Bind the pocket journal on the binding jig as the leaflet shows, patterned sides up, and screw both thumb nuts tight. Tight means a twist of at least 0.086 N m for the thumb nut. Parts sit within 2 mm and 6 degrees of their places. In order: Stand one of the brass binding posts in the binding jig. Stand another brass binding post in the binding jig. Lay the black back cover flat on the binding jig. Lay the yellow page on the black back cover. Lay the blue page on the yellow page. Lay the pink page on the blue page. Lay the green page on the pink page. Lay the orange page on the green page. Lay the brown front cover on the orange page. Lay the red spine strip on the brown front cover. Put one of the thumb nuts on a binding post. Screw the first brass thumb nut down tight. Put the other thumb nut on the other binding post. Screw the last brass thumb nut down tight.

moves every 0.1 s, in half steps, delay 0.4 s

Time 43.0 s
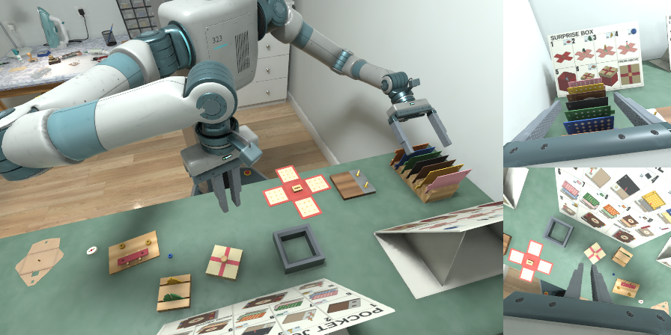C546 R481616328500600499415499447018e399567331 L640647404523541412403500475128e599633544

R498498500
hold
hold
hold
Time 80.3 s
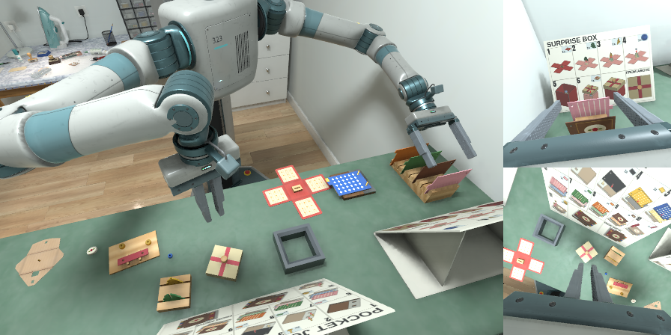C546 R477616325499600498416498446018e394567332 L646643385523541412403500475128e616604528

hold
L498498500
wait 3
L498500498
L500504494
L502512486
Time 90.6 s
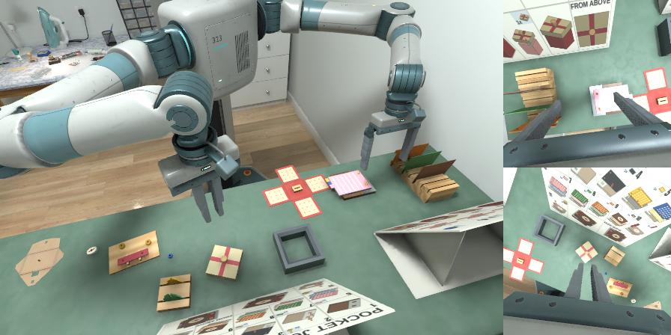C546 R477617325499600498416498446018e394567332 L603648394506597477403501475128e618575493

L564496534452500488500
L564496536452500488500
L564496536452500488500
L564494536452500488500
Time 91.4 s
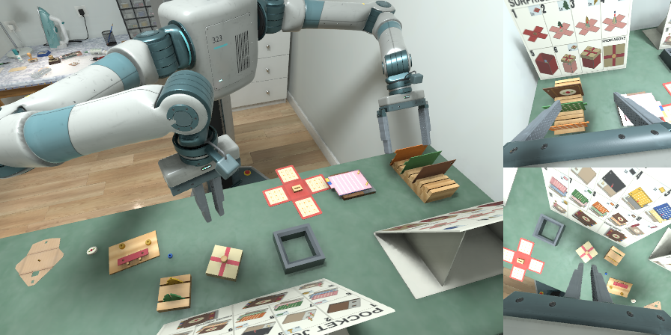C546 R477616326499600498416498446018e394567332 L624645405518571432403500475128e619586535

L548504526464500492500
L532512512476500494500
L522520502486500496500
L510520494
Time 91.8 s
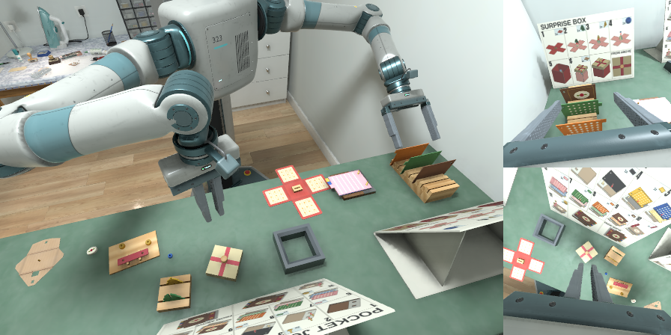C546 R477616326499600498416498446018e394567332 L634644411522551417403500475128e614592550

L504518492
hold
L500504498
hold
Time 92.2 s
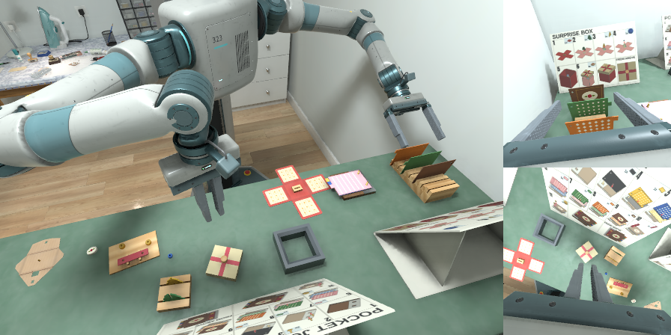C546 R477616326499600498416498446018e395567332 L639647412523541412403500475128e612598553

hold
hold
hold
hold
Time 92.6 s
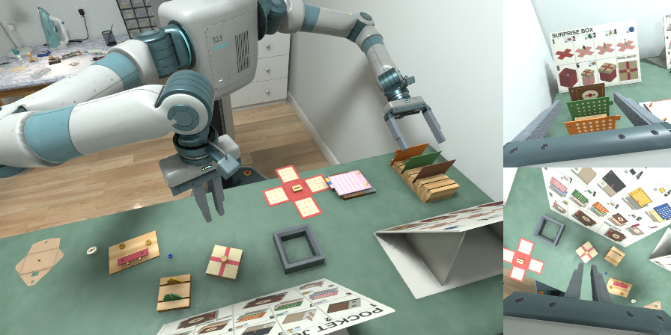C546 R477616326499600498416498446018e395567332 L639648411523541412403500475128e612600552

L496498500
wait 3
L498500498
L500504494
L502512486
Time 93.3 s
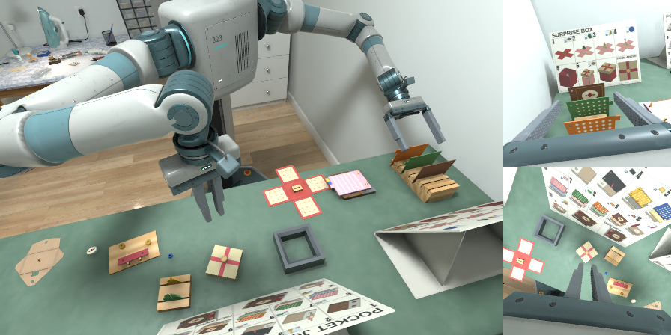C546 R477616326499600498416498446018e395567332 L639648411523541412403500475128e612600552

L504516480
L506518476
L506516476
L504512480
L502508486
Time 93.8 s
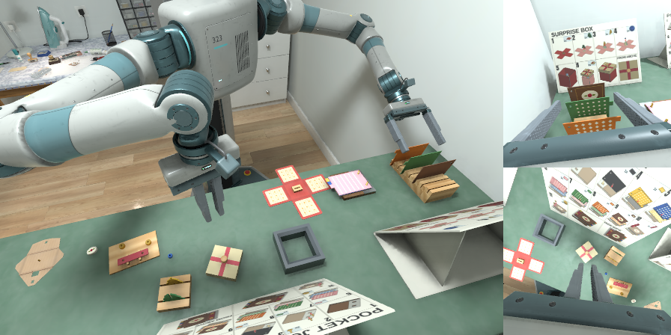C546 R477616326499600498416498446018e395567332 L639650409523541412403500475128e612601550

L502504492
Le502502490
hold
L498498502498498500487
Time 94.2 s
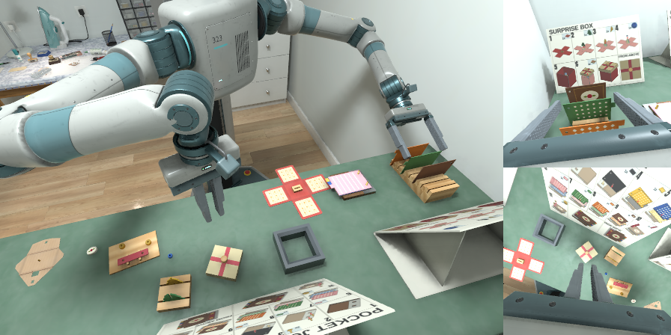C546 R477616325499600498416498446018e395567332 L641653405523541412403500475128e613603546

hold
L498498502
L498498502500500500500
hold
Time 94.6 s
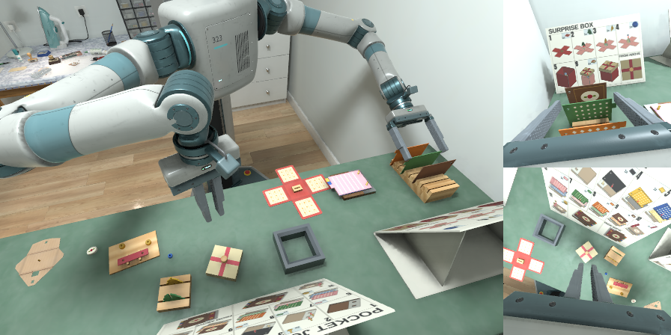C546 R477616326499600498416498446018e395567332 L641653404523541412403500475120e613604546

hold
hold
L498490502
L498480500
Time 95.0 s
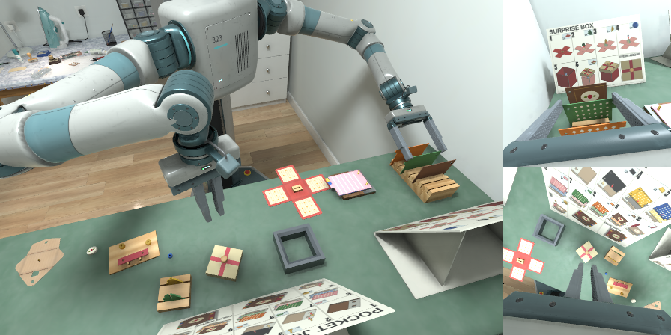C546 R477616326499600498416498446018e394567332 L641653404523541412403500474119e613605546

L498460498502500500500e512466492
L496442492506500500500e518446488
L492426484512500502500e524430474
L486418478520500506500e526422462
L476418472528500508500
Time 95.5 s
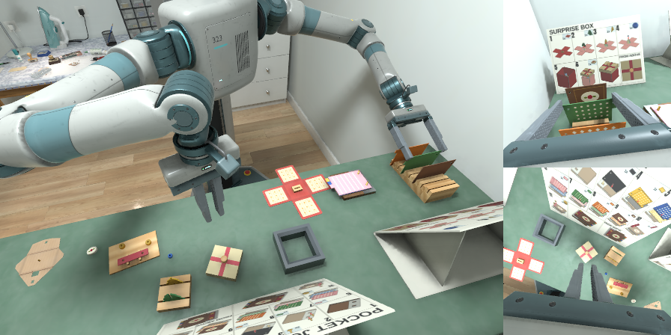C546 R477616326499600498416498446018e394567332 L641652404523541412403500474119e613603546

L468426470536500510500
L456448470540502510500
L446472474544502510500
L436496478546502512500
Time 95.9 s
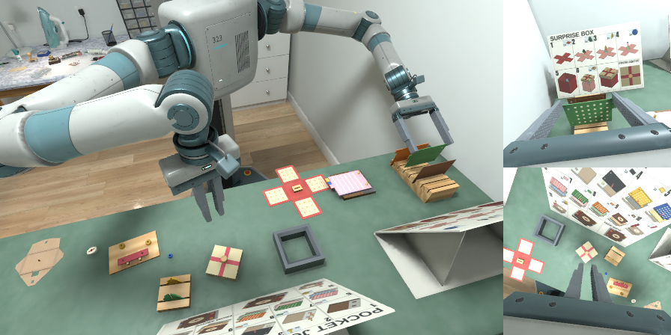C546 R477616326499600498416498446018e395567332 L640640402523547415403500474119e617591542

L432510482546500512500
L430518484546500512500
L428520486546500512500e502458388
L428518486548500512500
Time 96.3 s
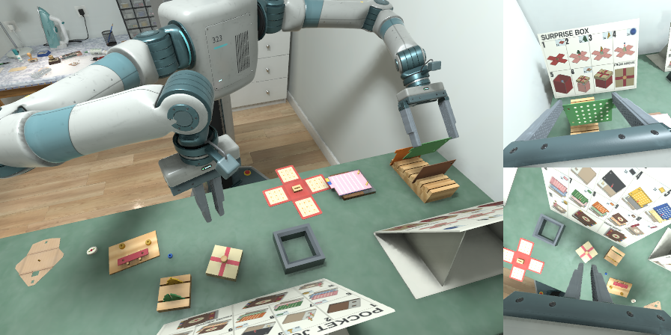C546 R477616325499600498416498446018e395567332 L633633396519565427403500474119e620580529

L428516486548500512500
L428516486548500510500
L428518486546500510500
L428522488546500510500
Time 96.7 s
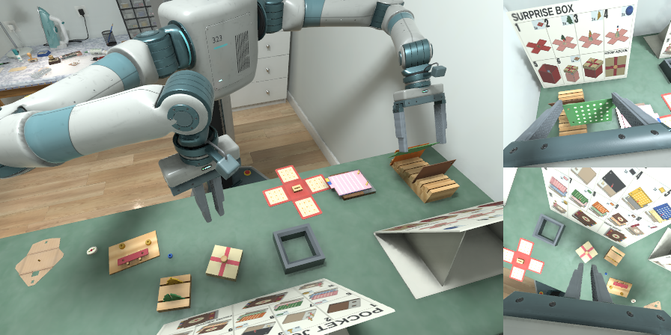C546 R477616325499600498416498446018e395567332 L622636393514583446403500474119e621574512

L428530488546500512500
L428542488546500512500
L426554488548500512500
L426562488546500512500
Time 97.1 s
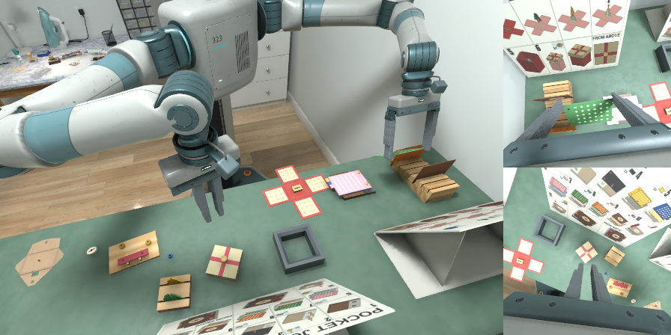C546 R477616325499600498416498446018e394567332 L611639391508595470403500474119e618569493

L426566488546500512500e435532370
L428568488546500510500e425542372
L430568488546500510500e413540368
L436564488540500510500e412542382
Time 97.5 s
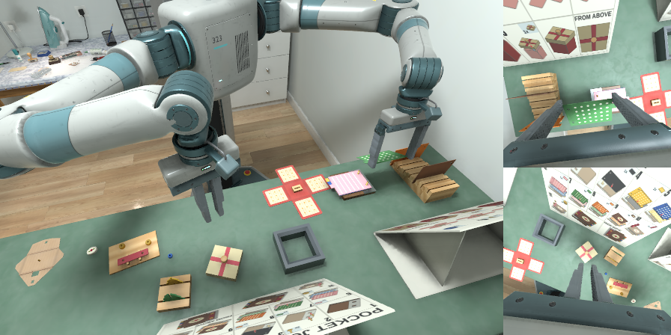C546 R477616325499600498416498446018e394567332 L599646388501600496403500474119e611571472

L446558490534500508500
L464548494522500504500
L480542500512500502500
L492530502
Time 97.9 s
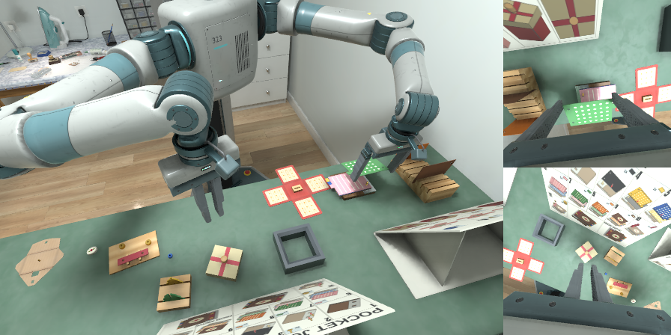C546 R477617325499600498416498446018e394567332 L587658386494597522403500474119e599577452

L498520504
hold
hold
L498500502
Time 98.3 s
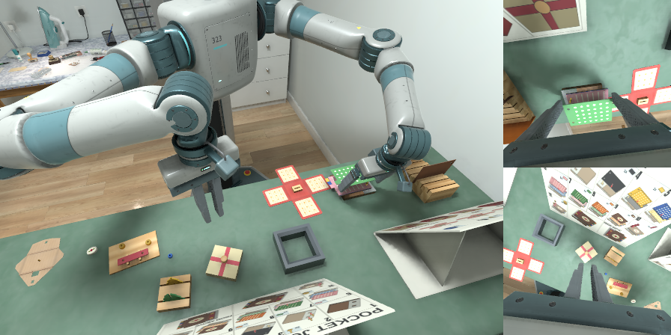C546 R477617325499600498416498446018e395567332 L582666384491594534403501474119e591582444

hold
hold
L500498504
hold
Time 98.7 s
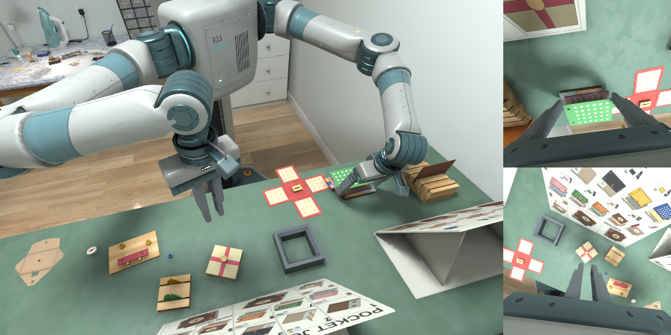C546 R477616325499600498416498446018e394567332 L581668384491594534403501474119e591583444

hold
L500500504
L500502502502500502500
L500506502
L500508502
L500510504500502500500
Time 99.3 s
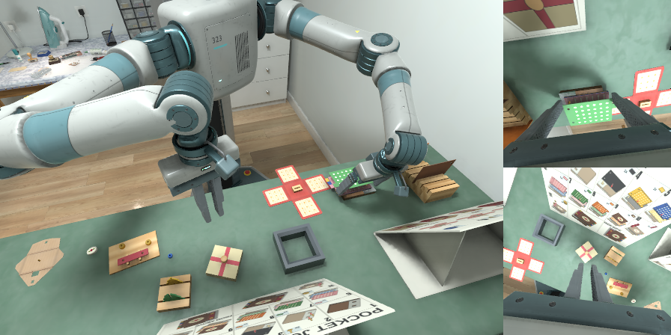C546 R477616325499600498416498446018e394567332 L581668384491594534403500474119e591583444

L500512504498502498500
L500512504494500498500
L500512504492500498500
L500510502490500498500
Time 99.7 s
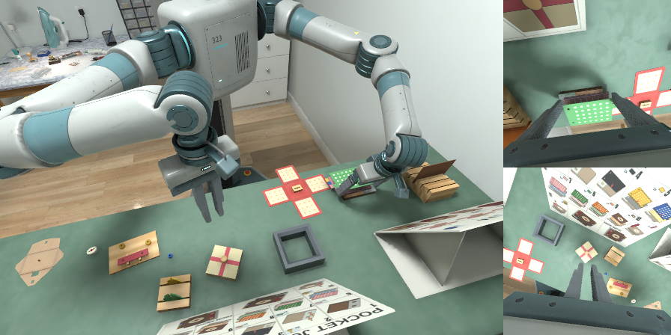C546 R477617325499600498416498446018e394567332 L581669384491593535403500474119e590585443

L500508502
L500506502494500500500
hold
hold
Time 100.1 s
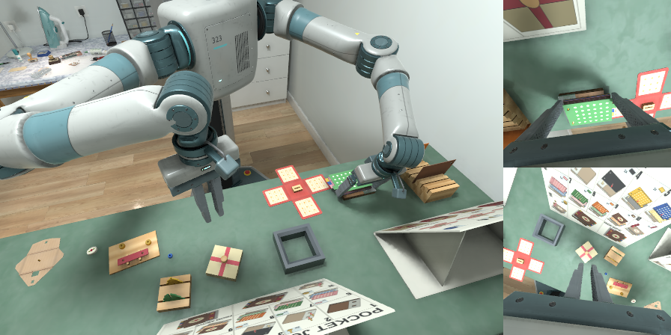C546 R477616325499600498416498446018e394567332 L581672384492594532403500475119e592585445

hold
hold
hold
L500498504
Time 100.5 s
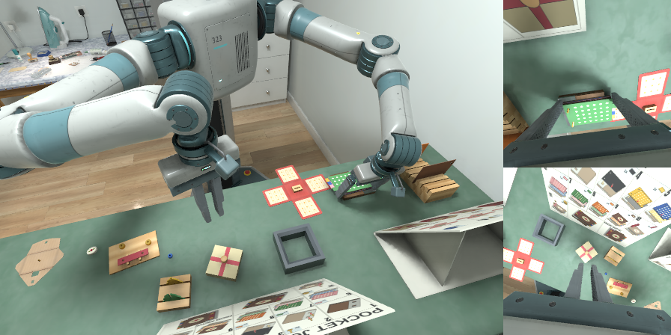C546 R477617325499600498416498446018e394567332 L581673384492595530403500475119e593586446

hold
hold
L500498504500500500515
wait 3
L500492504
L500482504
L504468506498500498500
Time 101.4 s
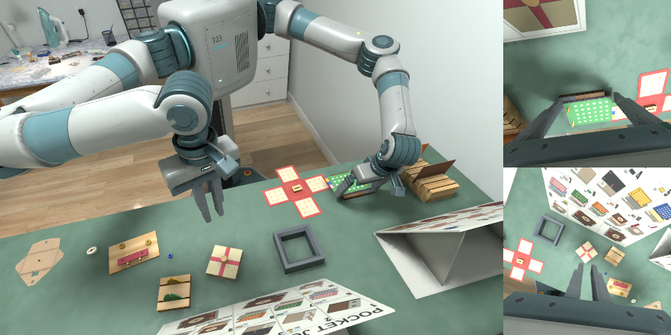C546 R477616325499600498416498446018e394567332 L582673384492595530403500475128e593586447

L508454508492500498500e520464518
L520446518484500496500
L536444530474500494500
L548446540466500492500
L556448546458500490500
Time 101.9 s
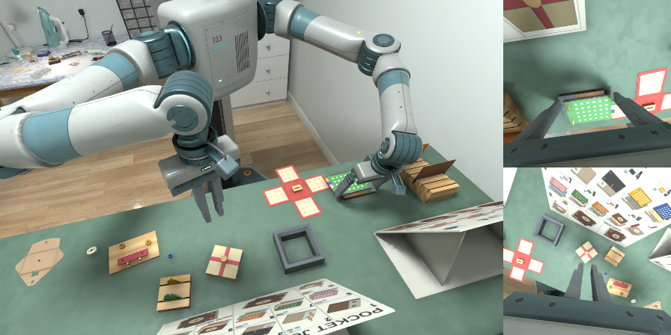C546 R477617325499600498416498446018e394567332 L582670384493595530403500475128e594583448

L558450548456500490500
L558450548454500490500
L558450548454500490500
L560448548454500490500
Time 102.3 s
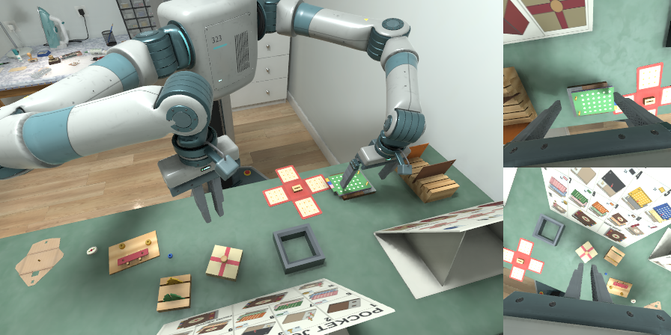C546 R477617325499600498416498446018e394567332 L587661389497599515403501475128e606575463

L560448550454500490500e539486650
L560450550454500490500e529492648
L558460550454500490500e521506650
L558474550454500490500
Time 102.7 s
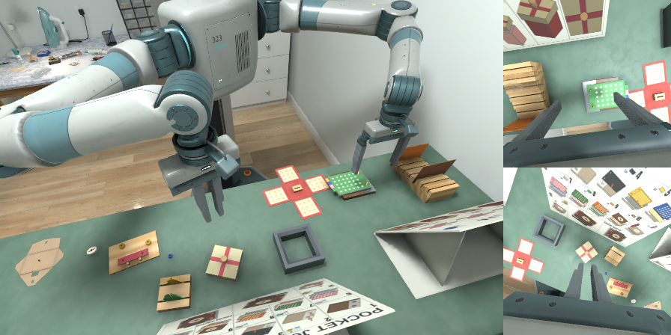C546 R477616325499600498416498446018e394567332 L597654396503599490403501475128e617571488

L560490550454500488500
L560502550454500488500
L560508550454500488500
L558510552454500488500
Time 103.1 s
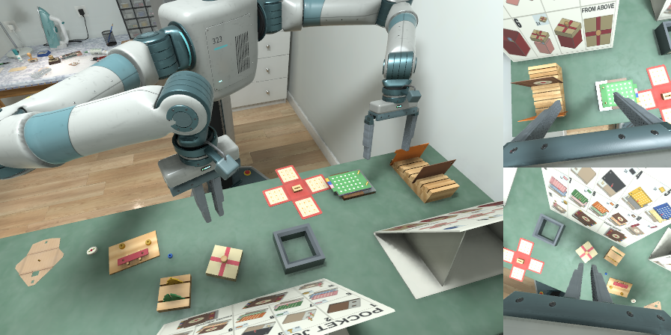C546 R477616325499600498416498446018e394567332 L607646404509593465403500475128e621571513

L558512552454500488500
L558514552454500488500
L558518552454500488500
L558526554454500488500
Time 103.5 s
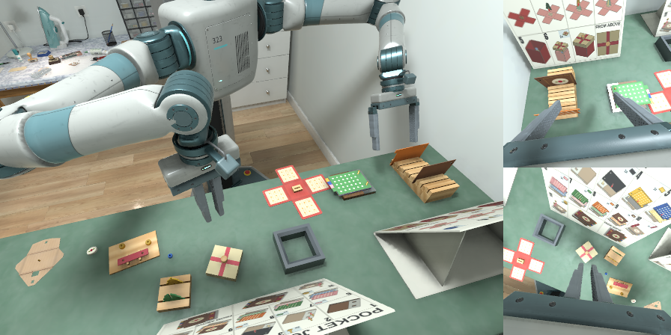C546 R477616326499600498416498446018e394567332 L617647411515580442403500475128e619579536

L552532550456500490500e462552580
L544536542464500492500e466554560
L534536532470500492500e470558542
L524536518480500494500
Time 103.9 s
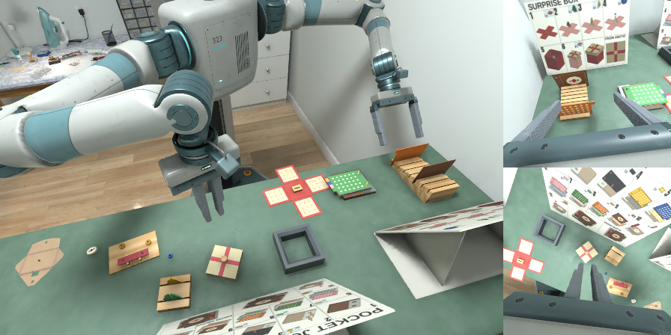C546 R477616326499600498416498446018e395567332 L627649420520562424403500475128e614587555

L516536506486500496500
L508528496
L504522494
hold
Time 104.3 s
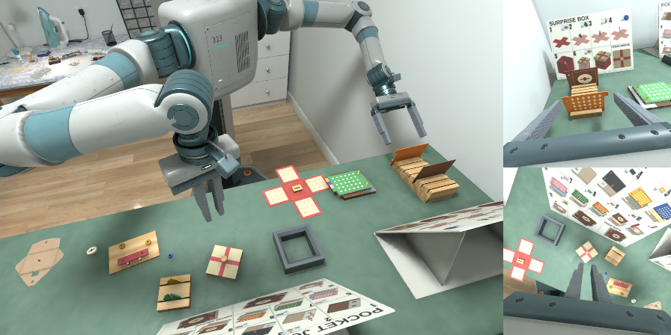C546 R477616326499600498416498446018e395567332 L634655426523545414403500474128e609595564

L500504498
hold
hold
hold
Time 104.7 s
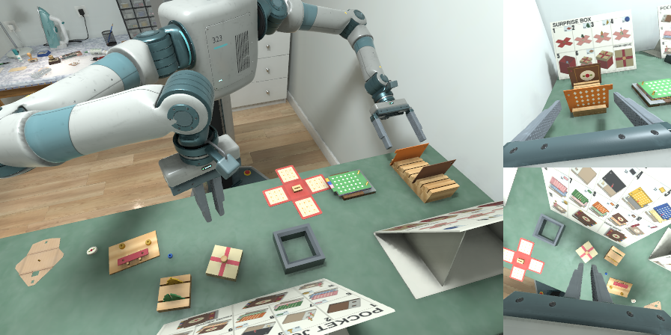C546 R477616326499600498416498446018e395567332 L636660426523541412403500475128e607601563

hold
hold
L498498500
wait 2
L498500496
L500502492
L502506484
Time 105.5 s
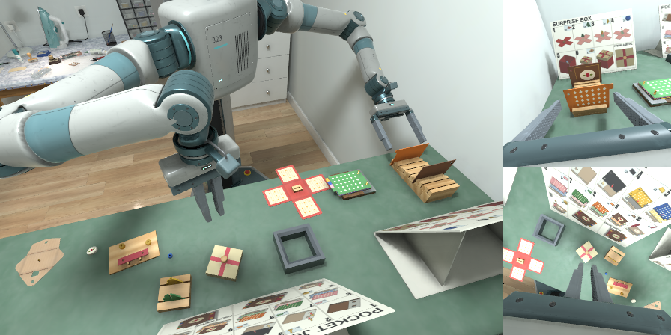C546 R477616326499600498416498446018e395567332 L636660425523541412403500474128e607601563

L504510478
L504510476
L504510476
L504508482
L502506488
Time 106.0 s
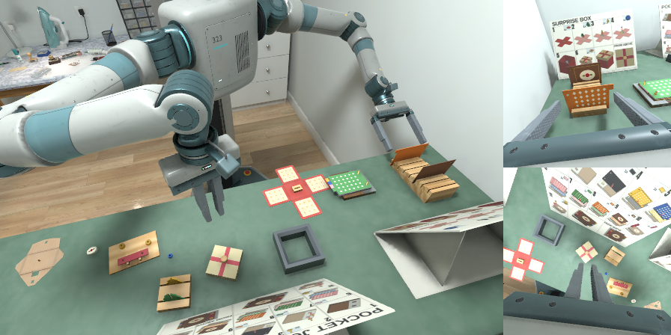C546 R477616326499600498416498446018e395567332 L636661423523541412403500474128e608602561

L500502494
hold
hold
L500498500500500500487
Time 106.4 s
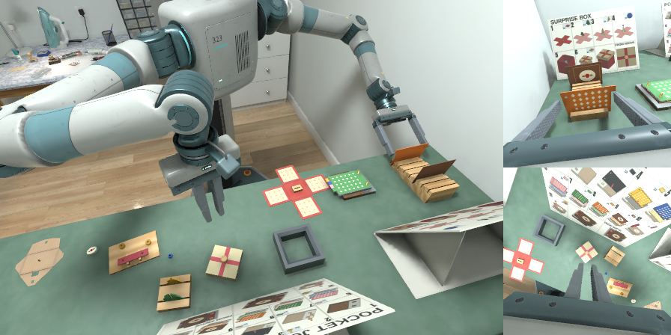C546 R477616326499600498416498446018e395567332 L637663420523541412403500474128e609604557

hold
hold
hold
hold
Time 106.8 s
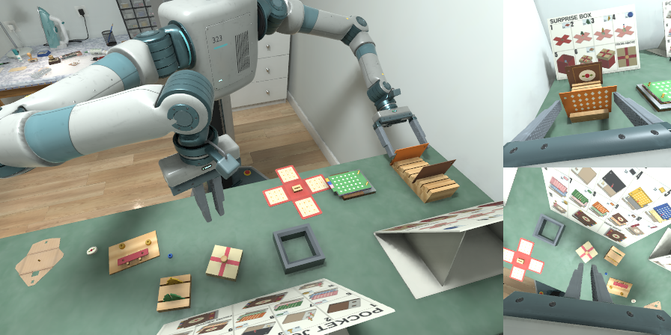C546 R477616326499600498416498446018e395567332 L637663419523541412403500474128e609605557

hold
L498490500
L498480500
L498460498502500500500
L496444494504500500500
L492432490510500502500
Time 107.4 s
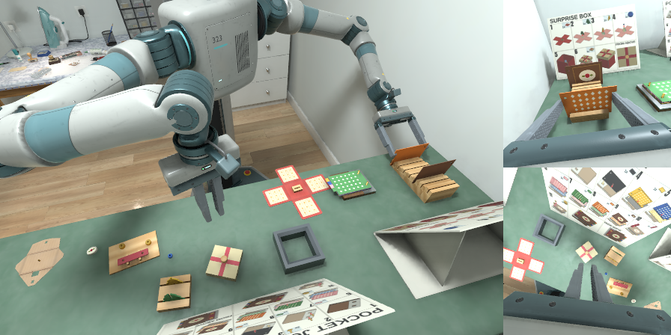C546 R477616326499600498416498446018e395567332 L637663419523541412403500474119e609604557

L488430488516500504500e528414474
L484430484522500506500e528410468
L478430480528500508500e526416460
L466436476534500510500e526424446
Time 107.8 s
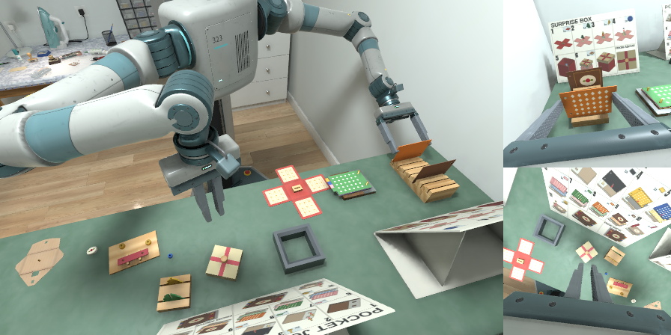C546 R477616326499600498416498446018e395567332 L637656418523542413403500474119e611597556

L452456474540502510500e526434432
L440482472544502512500e526444412
L434502472548502512500e526448398
L430512472548502512500e524454388
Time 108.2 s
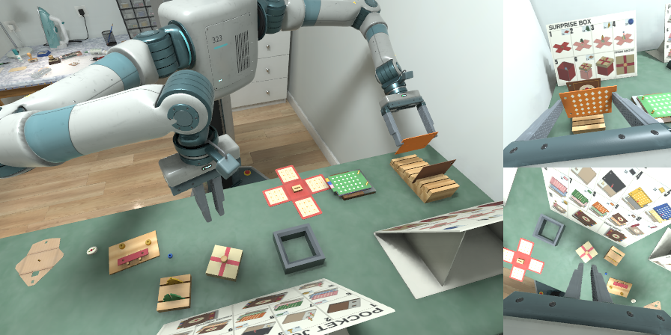C546 R477616326499600498416498446018e395567332 L634645415522555419404500474119e615584551

L430518474548500512500e516458378
Re506500498 L430518474548500512500e513460374
L430518474548500512500e507464368
L430518476546500512500e499464364
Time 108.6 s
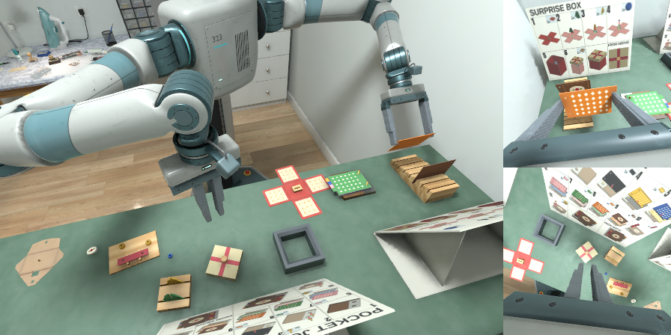C546 R477617326499600498416498446018e395567332 L625643410517574435403500474119e620575537

L428518476546500512500
L430518476546500512500
L430518476546500512500
L430522476548500512500
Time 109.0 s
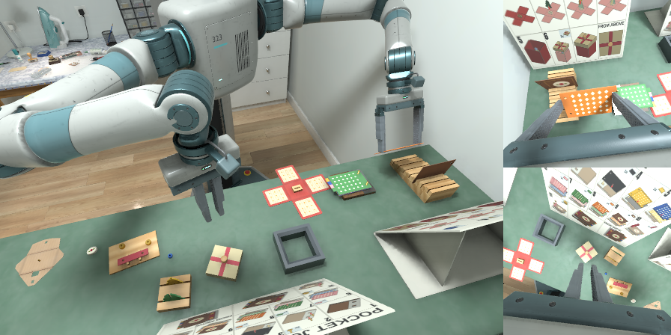C546 R477616326499600498416498446018e395567332 L614647405511589457403500474119e621569516

L428526476546500510500
L428532476546500510500
L430534476546500510500
L430536476546500512500
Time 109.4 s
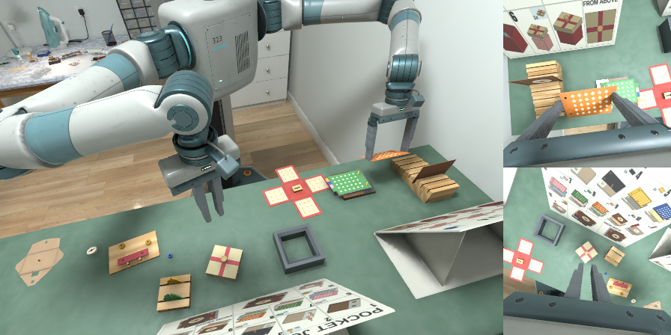C546 R477616325499600498416498446018e395568332 L603650401505598481403500474119e618565495

R500498504 L430536476546500512500e429534358
L434534476544500512500e425540370
L440534480538500510500e424540382
L452532486530502506500
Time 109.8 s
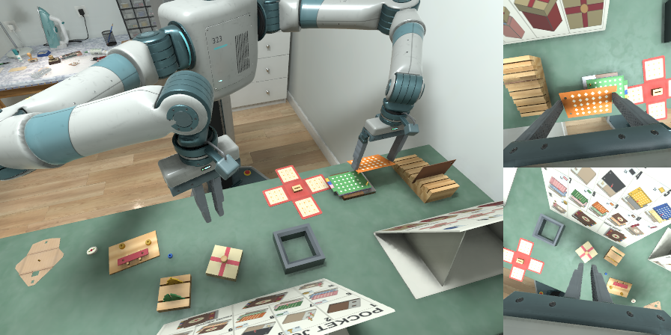C546 R477616325499600498416498446018e395568332 L591656396498600508403500474119e611568472

L470534492518502504500
L484530498510500502500
L494524500
L498516502
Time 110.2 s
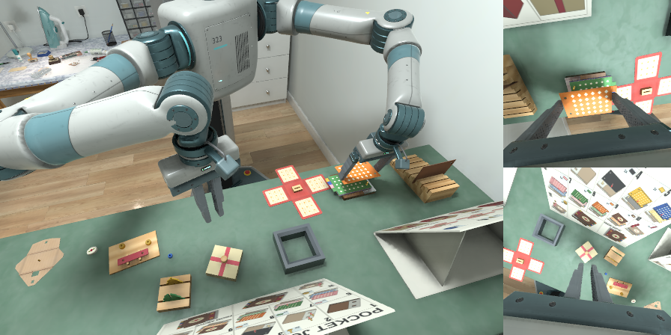C546 R477617325499600498416498446018e395567332 L581662392492595530403500474119e599573453

L500508502
hold
hold
hold
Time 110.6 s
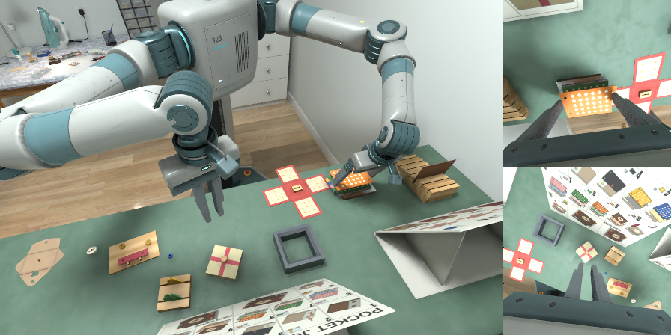C546 R477617326499600498416498446018e395567332 L580666392491593535403500474119e596577449

hold
hold
L500498504
L500498506
hold
L502498504
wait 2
